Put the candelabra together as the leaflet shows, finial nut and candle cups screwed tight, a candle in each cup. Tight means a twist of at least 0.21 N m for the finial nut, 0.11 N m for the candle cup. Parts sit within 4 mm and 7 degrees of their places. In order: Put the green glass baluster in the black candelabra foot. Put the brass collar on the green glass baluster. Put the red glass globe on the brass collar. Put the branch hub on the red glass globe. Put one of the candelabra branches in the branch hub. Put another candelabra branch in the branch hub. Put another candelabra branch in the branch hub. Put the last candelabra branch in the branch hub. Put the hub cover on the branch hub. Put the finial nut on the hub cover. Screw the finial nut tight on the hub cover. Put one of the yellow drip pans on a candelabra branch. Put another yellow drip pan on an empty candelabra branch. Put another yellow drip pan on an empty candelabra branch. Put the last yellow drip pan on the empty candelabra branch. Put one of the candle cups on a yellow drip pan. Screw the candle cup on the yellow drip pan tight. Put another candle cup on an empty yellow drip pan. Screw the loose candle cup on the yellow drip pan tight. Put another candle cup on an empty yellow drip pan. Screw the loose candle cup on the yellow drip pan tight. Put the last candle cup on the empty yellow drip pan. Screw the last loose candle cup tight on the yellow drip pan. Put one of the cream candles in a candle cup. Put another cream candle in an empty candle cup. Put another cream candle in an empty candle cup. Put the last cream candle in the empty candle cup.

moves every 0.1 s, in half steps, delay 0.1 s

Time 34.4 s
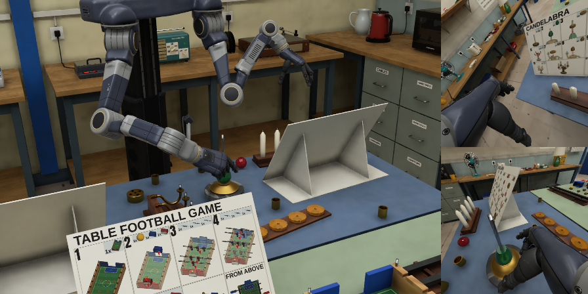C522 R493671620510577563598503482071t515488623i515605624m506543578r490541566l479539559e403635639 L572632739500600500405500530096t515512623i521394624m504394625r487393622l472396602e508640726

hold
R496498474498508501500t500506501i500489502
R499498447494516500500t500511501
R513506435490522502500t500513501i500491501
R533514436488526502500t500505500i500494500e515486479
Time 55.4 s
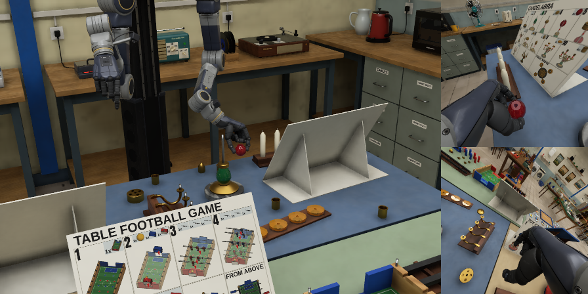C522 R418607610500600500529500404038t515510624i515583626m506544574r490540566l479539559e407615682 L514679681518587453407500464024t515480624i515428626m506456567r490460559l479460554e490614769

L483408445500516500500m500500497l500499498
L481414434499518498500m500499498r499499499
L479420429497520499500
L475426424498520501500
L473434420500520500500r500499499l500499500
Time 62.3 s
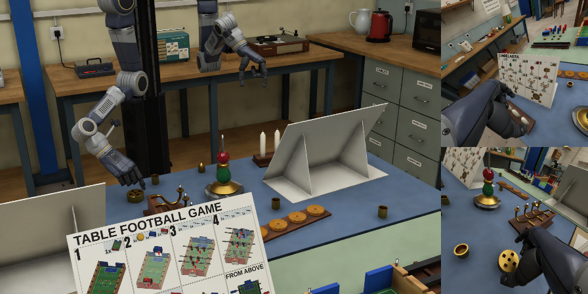C522 R422683623521594526578500437053t515500624i515593626m506544574r490540566l479539559e416615691 L527618686494596473402500522043t515493624i515413626m506456574r490460566l479461560e485615768

L546476596510502498500e491494527
L546478596512504498500
L545478594512504498500
L547480593510502498500
L547482593509504496500
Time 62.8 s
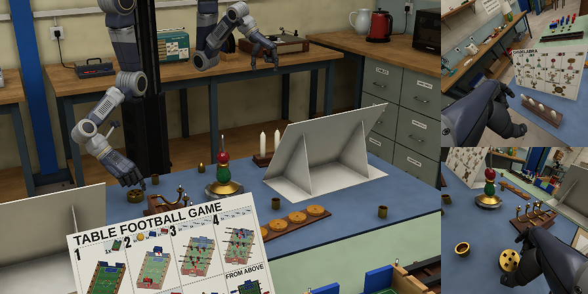C522 R422684624521594527579500439053t515500624i515593626m506544574r490540566l479539559e416615690 L541610715496599484403500525043t515493624i515413626m506456574r490460566l479461560e481614773

L545484594511504496500
L544486590511504496500
L541492583512504498500
R500500500 L537496572512502498500
L530500559509502496500
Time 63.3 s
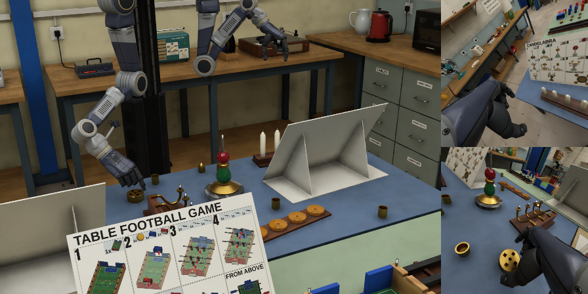C522 R422684624521594527579500439053t515500624i515593626m506544574r490540566l479539559e416615690 L553606740498600493404500528043t515493624i515413626m506456574r490460566l479461560e483615754

L523504547509502496500
L515506537507502497500
L506502521
L501500508502500499500
hold
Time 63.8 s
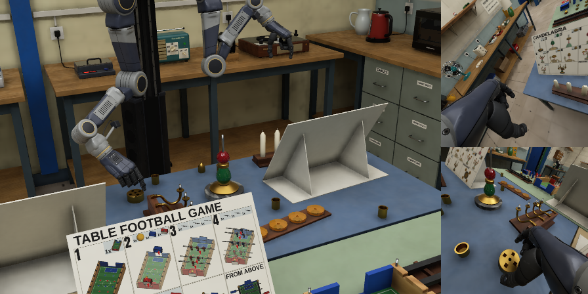C522 R422684624521594527579500439053t515500624i515593626m506544574r490540566l479539559e416615690 L559607751500600499404501530043t515493624i515413626m506456574r490460566l479461560e490614744

hold
hold
hold
R498516501
R498532501
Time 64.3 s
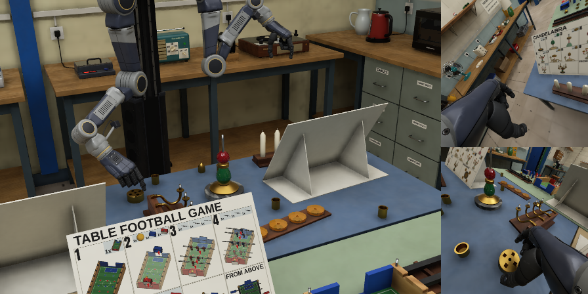C522 R422684624521594527579500439053t515500624i515593626m506544574r490540566l479539559e416615690 L559607751500600500404500530043t515493624i515413626m506456574r490460566l479461560e490614744

R498536501
R497532499
R498526501
R501520502
R498510501
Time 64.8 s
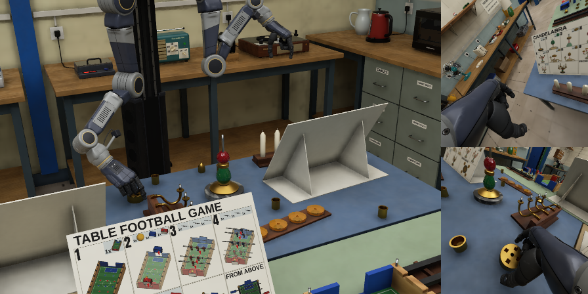C522 R422693623521594527579500439053t515500624i515593626m506544574r490540566l479539559e413615688 L559607751500600500404500530043t515493624i515413626m506456574r490460566l479461560e490614744

L499500503
hold
hold
Rt500509500i500493500
Rt500512500i500489500
Rt500512500i500490500
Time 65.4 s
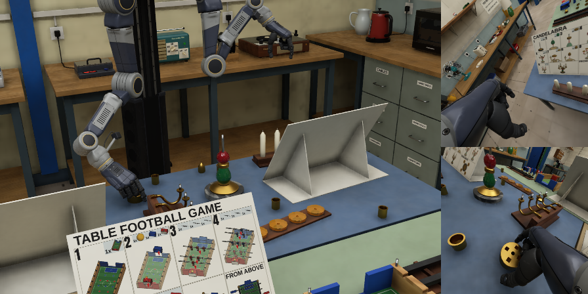C522 R422694623521594527579500439050t515502624i515591626m506544574r490540566l479539559e413615687 L559607751500600500404500530043t515493624i515413626m506456574r490460566l479461560e490614744

Rt500511500i500490500
Rt500501500i501499500
Rt500507499i501491499m500500498r500500498l500500499
Rt501516498i502482498m500500497r500500497l501500497
Rt501522496i502476496m500500497r500500497
R499486503m500500497r500500497l501501497
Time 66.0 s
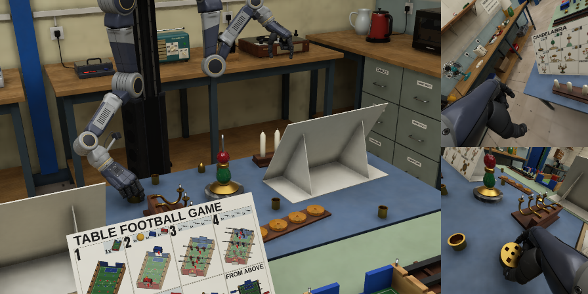C522 R422694623521594527579500439034t515514624i515582625m506544572r490540564l479539558e413615687 L559607751500600500404500530043t515493624i515413626m506456574r490460566l479461560e490614744

R498464501t502525495i502473495m500500497r500500497
R502436499m500500497r500500497l500500498
R509414501500498500500i503474495m500500497r500500497l500500498
R524406501502492499500m500500497l500501498
R540406504502488499500m500500497r500501497l500501498
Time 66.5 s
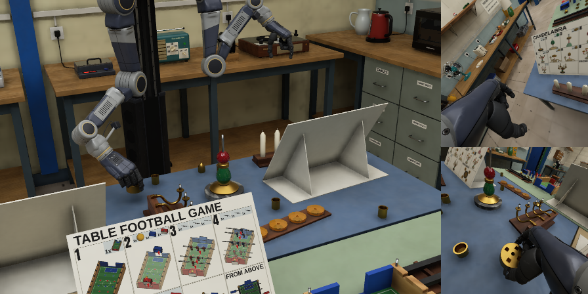C522 R422682623520594526579500439033t515514624i514580625m506544568r490540560l479539554e416615691 L559607751500600500404501530043t515493624i515413626m506456574r490460566l479461560e490614744

R555412504500488500500
R566420504500486500500m500501497l500501498
R575426505501484497500r500501499
R581432505501484497500
R586438507500486500500
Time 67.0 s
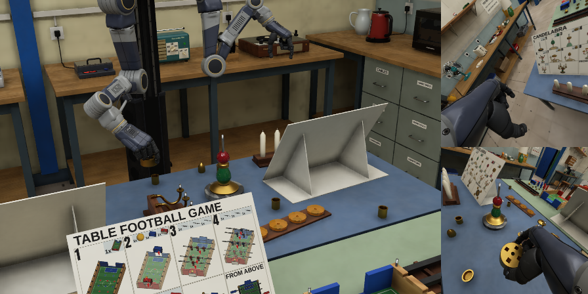C522 R438659624517594529586500450033t515514624i515581626m506545563r490541557l478541551e416615694 L559607751500600500404500530043t515493624i515413626m506456574r490460566l479461560e490614744

R589442508500486500500t503525495r499501499
R591446507501484497500
R590452506501484497500
R592456505499484498500
R595460506499482498500
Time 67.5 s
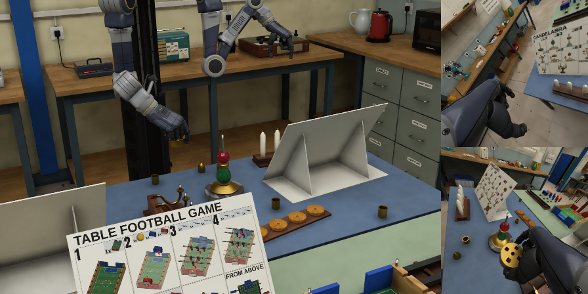C522 R463644626512594532593501463033t515514624i515580626m506545563r490542556l478541551e410615687 L560607751500600500404500530043t515493624i515413626m506456574r490460566l479461560e490614744

R595464506499482498500
R588472504499484498500
R579478504499486498500e501484420
R568484504499488498500e507482431
R553494503499488498500e511484446
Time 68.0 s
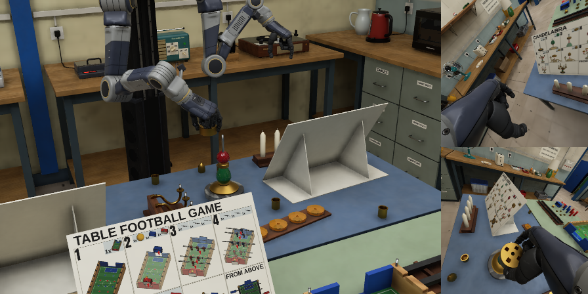C522 R486637627507594534598501478033t515514624i515580626m506545563r490542556l478541551e407613665 L560607751500600500404500530043t515493624i515413626m506456574r490460566l479461560e490614744

R539502502501490497500e513488461
R524504501501494497500e510492477
R509500501499498498500e505496490
hold
hold
